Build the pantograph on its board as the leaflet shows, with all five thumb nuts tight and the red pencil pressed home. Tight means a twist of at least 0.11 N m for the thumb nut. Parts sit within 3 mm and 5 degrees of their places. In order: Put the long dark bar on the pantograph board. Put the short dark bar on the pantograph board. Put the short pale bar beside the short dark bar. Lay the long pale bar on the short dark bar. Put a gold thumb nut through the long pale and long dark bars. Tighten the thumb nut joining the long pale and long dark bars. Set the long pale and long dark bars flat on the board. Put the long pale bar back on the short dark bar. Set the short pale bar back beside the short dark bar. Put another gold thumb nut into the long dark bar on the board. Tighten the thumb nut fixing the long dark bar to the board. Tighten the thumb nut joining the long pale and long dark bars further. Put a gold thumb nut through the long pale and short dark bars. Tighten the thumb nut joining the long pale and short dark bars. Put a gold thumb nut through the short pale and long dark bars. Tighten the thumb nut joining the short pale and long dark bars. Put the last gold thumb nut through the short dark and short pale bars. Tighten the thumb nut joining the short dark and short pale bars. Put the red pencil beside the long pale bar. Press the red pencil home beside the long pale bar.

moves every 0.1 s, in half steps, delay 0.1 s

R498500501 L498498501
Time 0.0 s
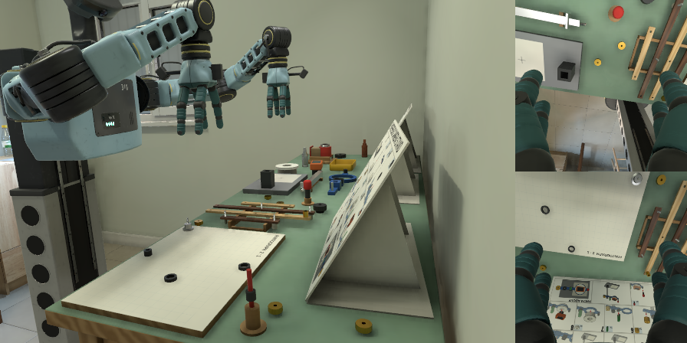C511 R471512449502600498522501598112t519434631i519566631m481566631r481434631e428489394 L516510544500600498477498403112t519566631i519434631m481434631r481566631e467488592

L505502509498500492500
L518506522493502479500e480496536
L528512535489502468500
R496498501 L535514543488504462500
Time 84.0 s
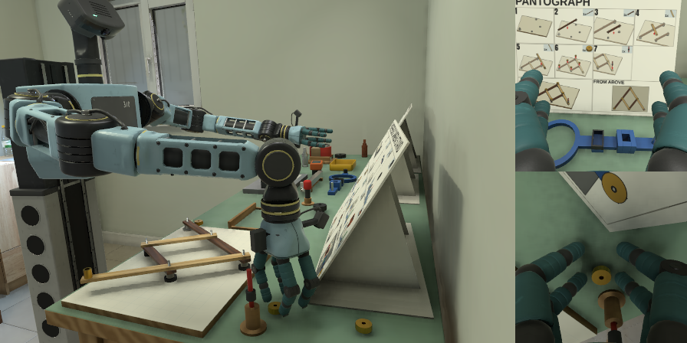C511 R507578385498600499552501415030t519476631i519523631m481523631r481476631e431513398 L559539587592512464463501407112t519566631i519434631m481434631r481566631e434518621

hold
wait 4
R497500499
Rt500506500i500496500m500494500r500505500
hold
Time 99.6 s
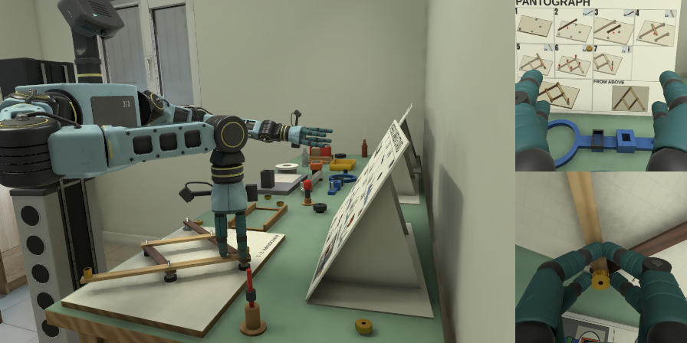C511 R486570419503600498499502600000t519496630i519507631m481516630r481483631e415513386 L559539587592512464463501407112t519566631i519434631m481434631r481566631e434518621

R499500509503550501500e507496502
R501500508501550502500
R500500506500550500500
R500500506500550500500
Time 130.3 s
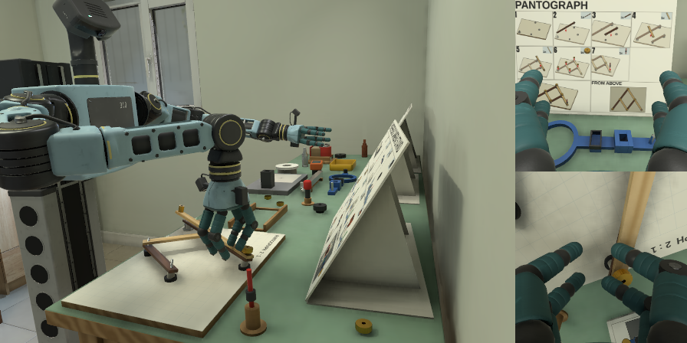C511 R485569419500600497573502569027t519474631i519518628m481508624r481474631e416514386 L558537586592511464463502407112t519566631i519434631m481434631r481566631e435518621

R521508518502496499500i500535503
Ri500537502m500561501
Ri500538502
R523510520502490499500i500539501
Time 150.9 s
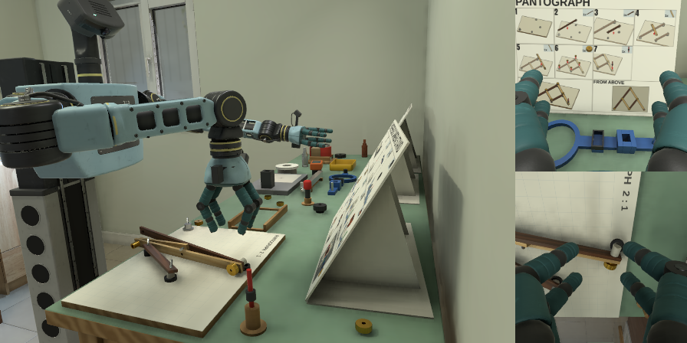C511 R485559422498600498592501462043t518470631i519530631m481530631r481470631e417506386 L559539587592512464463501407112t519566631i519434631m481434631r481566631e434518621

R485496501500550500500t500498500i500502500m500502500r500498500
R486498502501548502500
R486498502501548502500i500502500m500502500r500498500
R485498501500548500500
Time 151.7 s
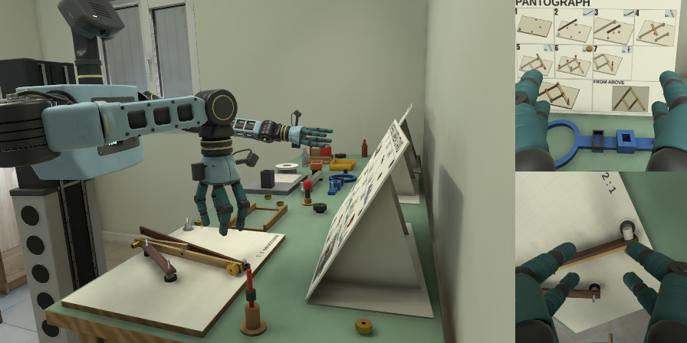C511 R480558422497600500559501420049t518468631i519533631m481533631r481467631e414506384 L559539587592512464463501407112t519566631i519434631m481434631r481566631e434518621

R485496501500548500500t500498500i500502500m500502500r500498500
R485496501500550500500
R485496501500548500500t500498500i500502500
R485496501500548500500m500501500r500499500
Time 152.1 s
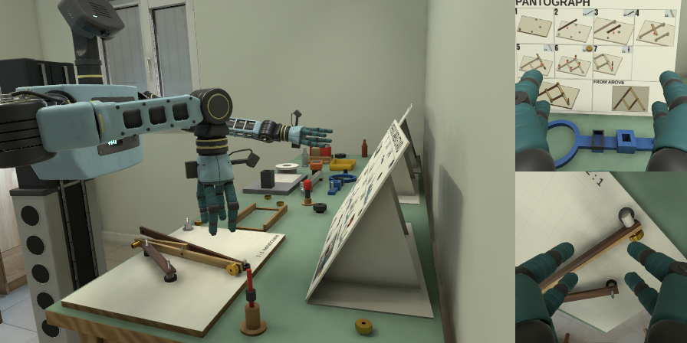C511 R477557423497600500531501405052t518466631i519534631m481534631r481466631e413506383 L559539587592512464463501407112t519566631i519434631m481434631r481566631e434518621

R485496501500548500500t500498500i500502500m500502500r500498500
R484496503500550500500
R484496503500550500500i500502500m500502500r500498500
R485496501500548500500e492492496
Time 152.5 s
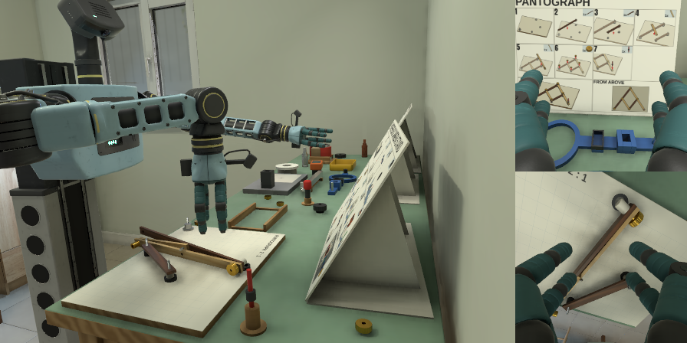C511 R475557423497600501506501400056t518464631i519536631m481536631r481464631e411506383 L559539587592512464463501407112t519566631i519434631m481434631r481566631e434518621

R485496501500548500500t500498500i500502500m500502500r500498500
R485496501500548500500
R486496502500546500500t500499500
R490498501500532500500
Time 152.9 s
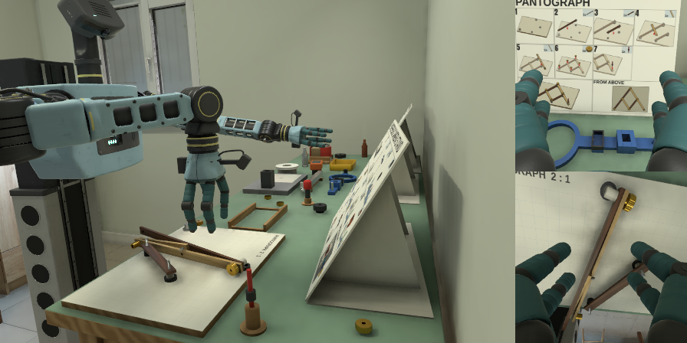C511 R472556424498600502474501403059t518462631i519537631m481537631r481463631e410505382 L559539587592512464463501407112t519566631i519434631m481434631r481566631e434518621

hold
R496500499500506500500
hold
hold
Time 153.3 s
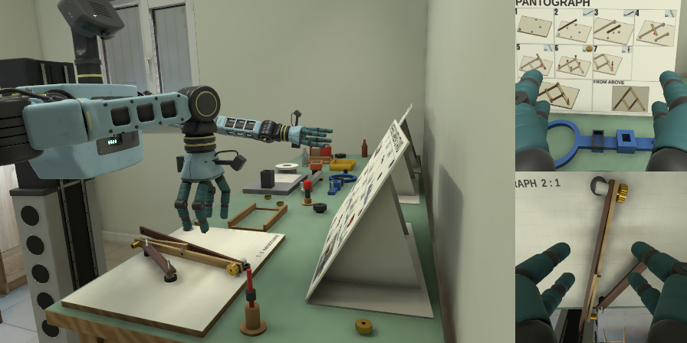C511 R471556424498600502461501408060t518462631i519538631m481538631r481462631e409505382 L559539587592512464463501407112t519566631i519434631m481434631r481566631e434518621

hold
R497490499t500503500i500496500m500496500r500504500 L472492490502492514500t500497501i500505502m500505502r500495502
R497482499t500507500i500490499m500489499r500511499 L446484482505486528500t500490503i500516504m500516504r500484504e467472521
R496474499t500503500i500495500m500495500r500505500 L424480472506480538500t500496501i500506502m500506502r500494502
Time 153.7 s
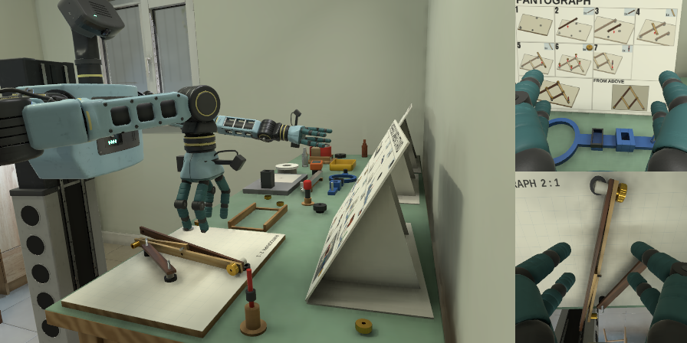C511 R471556424498600502460501408056t518464631i519536631m481536631r481464631e409505382 L558538586593515466465500406112t519564632i519436632m481436632r481564632e434518622

R494472500t500509499i500488498m500488498r500512498 L415480467507480542500t500488503i500519504m500519504r500481504
R494472500t500500501i500502500m500502500r500498500 L416480462507480542500t500500498i500497497m500497497r500503497
R494474502t500500501i500501500m500501500r500499500 L416480462508480544500t500497501i500506501m500506501r500494501
R494474500i500504501m500504501r500496501 L415482465508480544500t500504497i500492496m500492496r500508496
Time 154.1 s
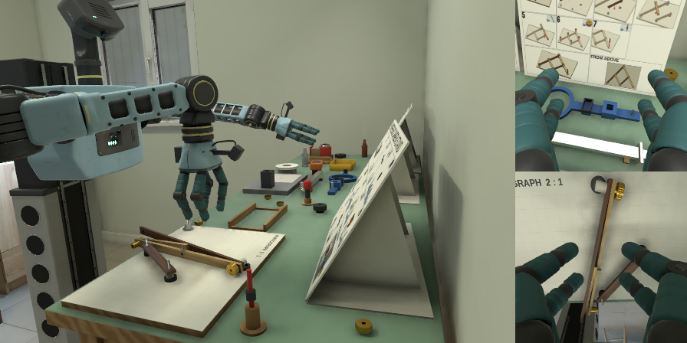C511 R471551424498600502460501408042t518470631i519528630m481528630r481472630e409504382 L546536582591535476476497403090t519555634i519449635m481449635r481551635e428505626

R494474500t500502500i500499501m500499501r500501501 L414482469508478544500t500499499i500500499m500500499r500500499
R494472500t500506498i500492499m500493499r500507499 L415482471508478544500t500488501i500516501m500516501r500484501e496392474
R496472499t500503499i500497500m500498500r500502500 L417480470508478544500t500497499i500500498m500500498r500500498
R496474499t500505499i500492499m500493499r500507499 L416480469509480546500t500500499i500497498m500497498r500503498
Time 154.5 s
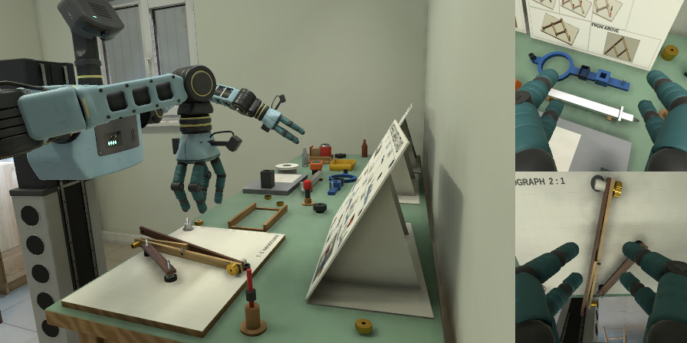C511 R470547424498600502460501408042t518471631i519529631m481529631r481471631e409503382 L532533576582556489489496401089t519554633i519449633m481449633r481551633e427485623

R496474499t500499501i500500501m500500501r500500501 L419482470506478544500t500500499i500499499m500499499r500501499
R494474500t500504500i500493499m500493499r500506499 L426490467500474540500t500486501i500520500m500520500r500480500
R494474500t500499501i500500501m500501501r500499501 L436496464492468534500t500498500i500503500m500503500r500497500
R494474502t500504499i500494499m500494499r500506499 L441502462488464527500t500489500i500517499m500517499r500483499
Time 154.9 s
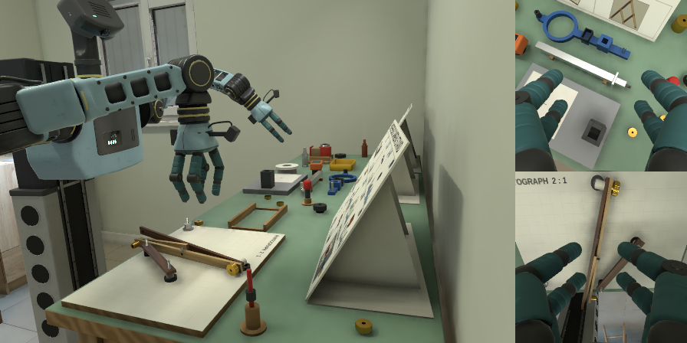C511 R469542424498600502460501408032t518474631i519523631m481523630r481476630e409501382 L517530570565576502505498400071t519545633i519458633m481458633r481542633e427471618

R494476502t500501501i500503501m500502501r500499501 L446504463485462526500t500504498i500493498m500493498r500507498
Rt500501500i500503500 L448504462485462524500
R496492499 L448504462483462525500t500504499i500492499m500492499r500508499
L448502464485462524500
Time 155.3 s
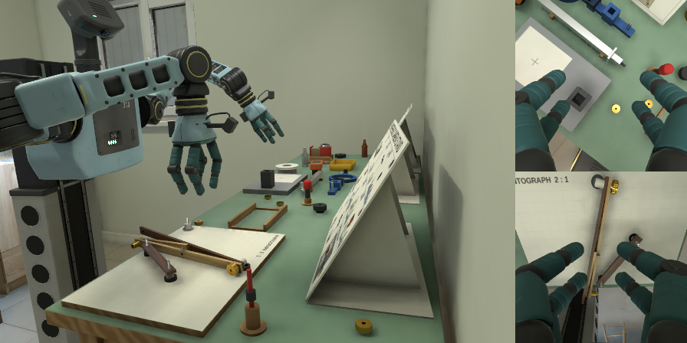C511 R469539424498600502460501408032t518475631i519524631m481524631r481476631e409500382 L508531563552585508527492404076t519547631i519455631m481455631r481545631e430465612

Rr500499500 L449504466485462524500t500499500i500501500m500501500r500499500
L449504466485462524500t500494500i500508500m500508500r500492500
L449506466483462525500t500496500i500503500m500503500r500497500
L449504466483462525500t500489500i500514499m500514499r500486499
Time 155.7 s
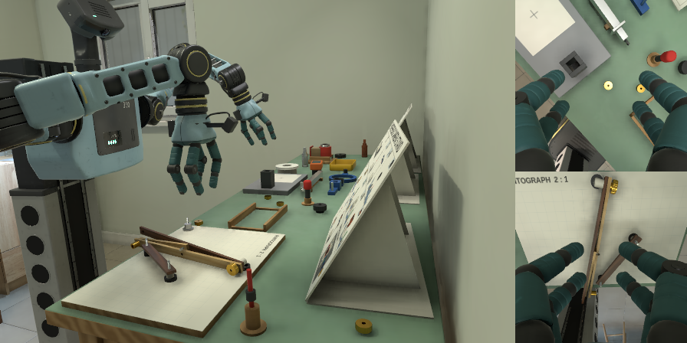C511 R469539424498600502460501408034t518475631i519525631m481525631r481475631e409500382 L499532557538592510549489413070t519544631i519458631m481458631r481542631e433460607

L449506466483462525500t500499500i500501500m500501500r500499500
L449506466485462526500t500501500i500498500m500498500r500502500
L451504466485462526500t500501500i500497500m500497500r500503500
L450504468485460524500
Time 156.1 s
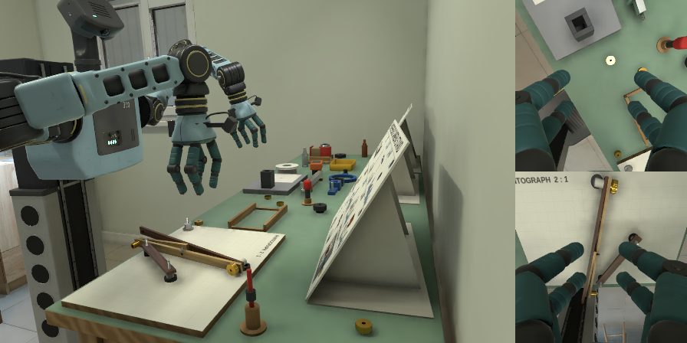C511 R469539424498600502460501408034t518475631i519525631m481525631r481475631e409500382 L490534551523597508568490427064t519541631i519461631m481461631r481539631e435458604

L450504468483460525500t500499500
L447506467483460525500t500494499i500509499m500509499r500491499
L449504466485464524500t500499500i500501500m500501500r500499500
L465502476489474516500t500499500
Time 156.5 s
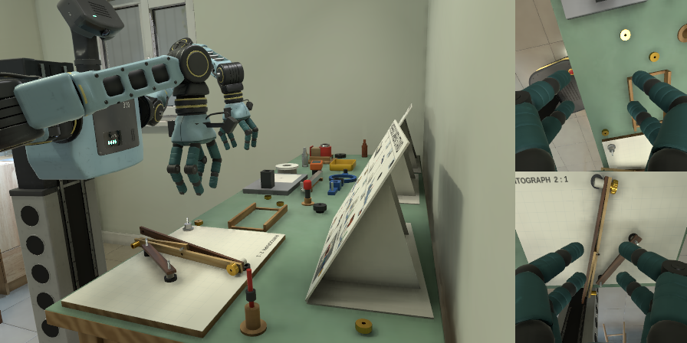C511 R469539424498600502460501408034t518475631i519525631m481525631r481475631e409500382 L482534544508600503584495445057t519537631i519464631m481464631r481536631e436457602

L481500487
hold
hold
hold
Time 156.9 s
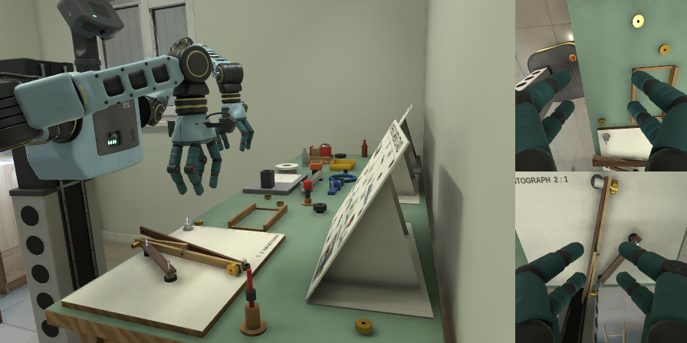C511 R469539424498600502460501408034t518475631i519525631m481525631r481475631e409500382 L478535542503600500588498453060t519538631i519462631m481462631r481538631e437457601

hold
hold
L499500503
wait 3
B501499500
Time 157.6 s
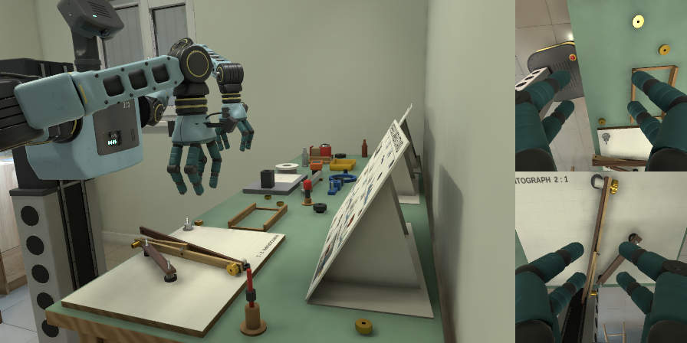C511 R469539424498600502460501408034t518475631i519525631m481525631r481475631e409500382 L478535542502600500588498453060t519538631i519462631m481462631r481538631e437457602

B507495500
B518486500
B530476500
B540468501
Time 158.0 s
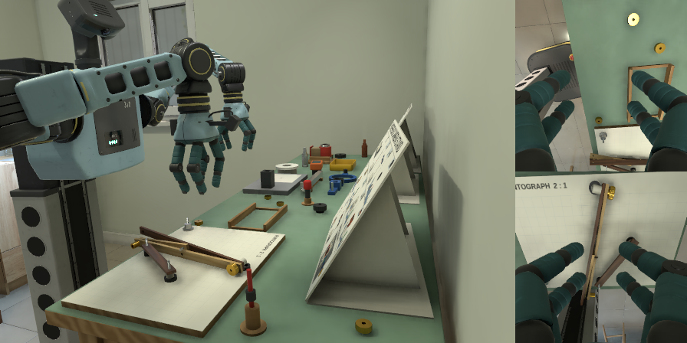C511 R471538421499600501460501408034t518475631i519525631m481525631r481475631e411500379 L481535539503600499588497453060t519538631i519462631m481462631r481538631e439457599

B545464501
B545464501
B539469500
L494498506 B529477500
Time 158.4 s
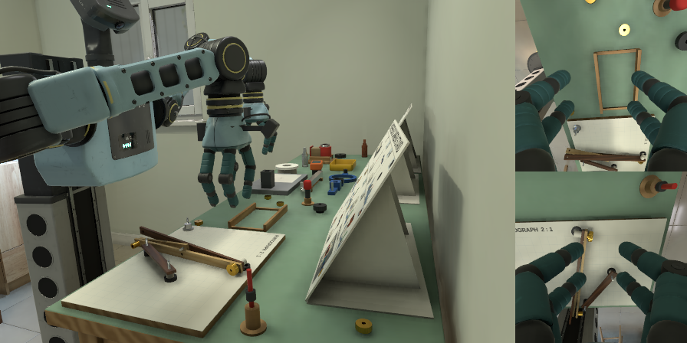C511 R488539402498600502460501408034t518475631i519525631m481525631r481475631e426500362 L497535519502600500588498453060t519538631i519462631m481462631r481538631e453457582

B517487500
hold
hold
hold
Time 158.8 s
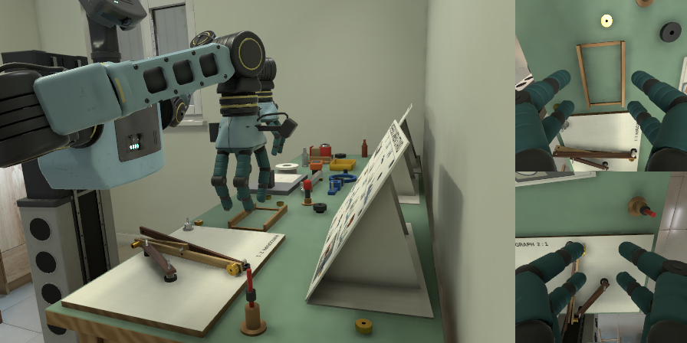C511 R492539396498600502460501408034t518475631i519525631m481525631r481475631e432500354 L502535514502600500588498453060t519538631i519462631m481462631r481538631e459457574

hold
hold
hold
hold
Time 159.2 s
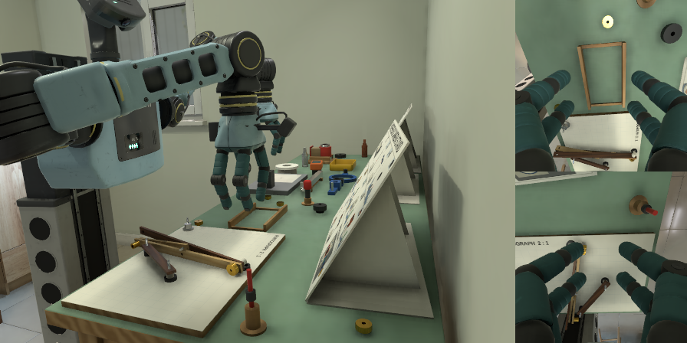C511 R492539396498600502460501408034t518475631i519525631m481525631r481475631e432500354 L502535514502600500588498453060t519538631i519462631m481462631r481538631e459457574

hold
hold
hold
hold
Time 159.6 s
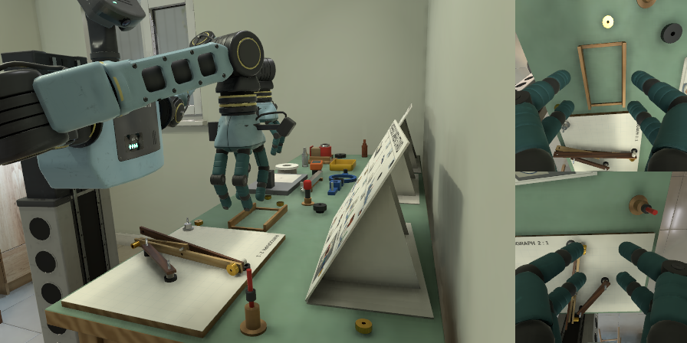C511 R492539397498600502460501408034t518475631i519525631m481525631r481475631e432500354 L501535514502600500588498453060t519538631i519462631m481462631r481538631e459457574

L499498503
L501496510497496499500
L508490525495492497500
L515484541492486496500
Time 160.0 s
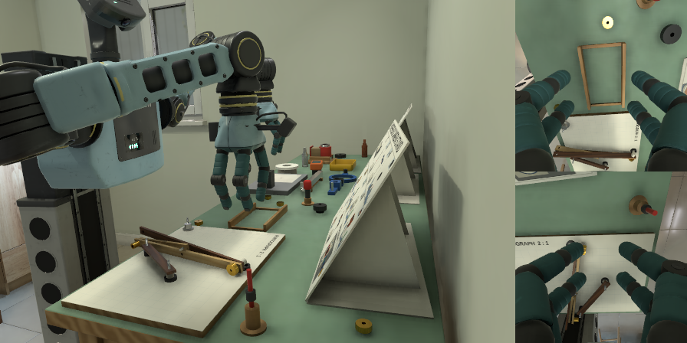C511 R492539396498600502460501408034t518475631i519525631m481525631r481475631e432500354 L502534515503600499589497454060t519538631i519462631m481462631r481538631e459457574

L521480558488480495500
L520482569482476495500
L518488574476474497500
L513498572470476499500
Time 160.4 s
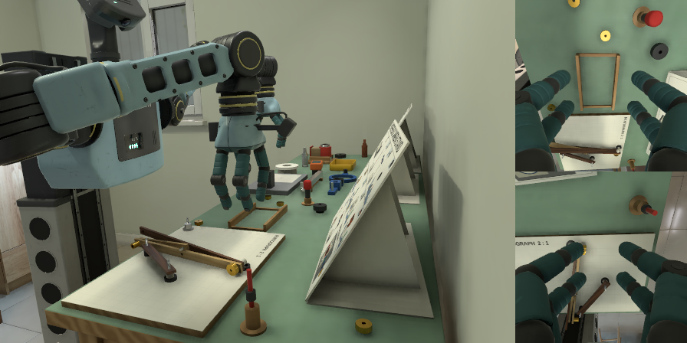C511 R492539396498600502460501408034t518475631i519525631m481525631r481475631e432500354 L505532523505600493593492463060t519538631i519462631m481462631r481538631e453463583

L508512556467480502500
L503528528462490506500e481634559
L498540492461502510500e507652542
L495546451461516510500
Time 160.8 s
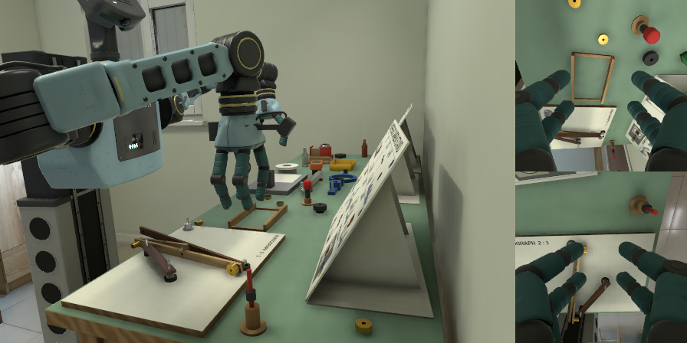C511 R492539397498600502460501408034t518475631i519525631m481525631r481475631e432500354 L507533532507595471596486477060t519538631i519462631m481462631r481538631e446481595

L490546411466530511500e572676487
L483538375471544507500e595648461
L475522344480558502500e620614429
L463508329492570494500e635574404
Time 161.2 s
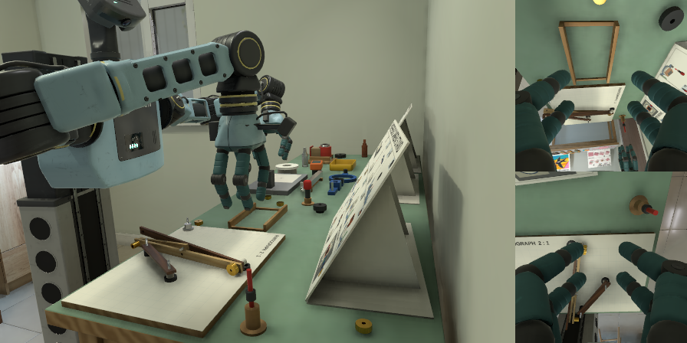C511 R492539397498600502460501408034t518475631i519525631m481525631r481475631e432500354 L506541518494588452592486463060t519538631i519462631m481462631r481538631e455509596

L453498328505574488500e641538383
L444494340515576481500e633504371
L438492360523574474500e619474367
L440492385529568467500e598450369
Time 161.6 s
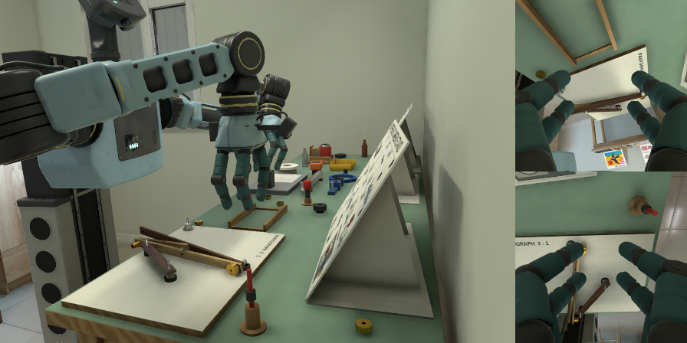C511 R492539396498600502460501408034t518475631i519525631m481525631r481475631e432500354 L498541490480590461567483428060t519538631i519462631m481462631r481538631e478518579

L446496410533560464500e577436380
L458498434532552462500e557430389
L468500454531542465500e539434407
L478500471526532470500e524442425
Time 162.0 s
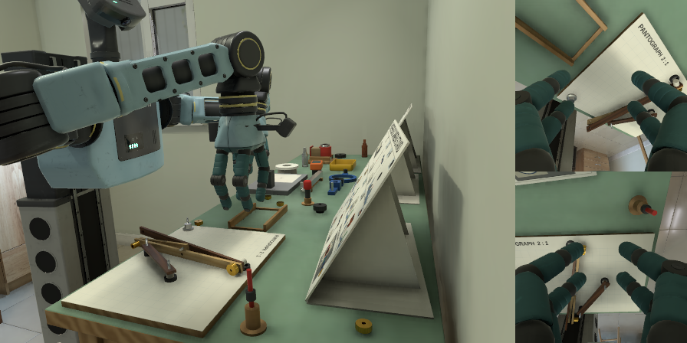C511 R492539396498600502460501408034t518475631i519525631m481525631r481475631e432500354 L491541475489598485534490407060t519538631i519462631m481462631r481538631e493509558

L486500482520522477500
L491500492512514486500
hold
L498500501
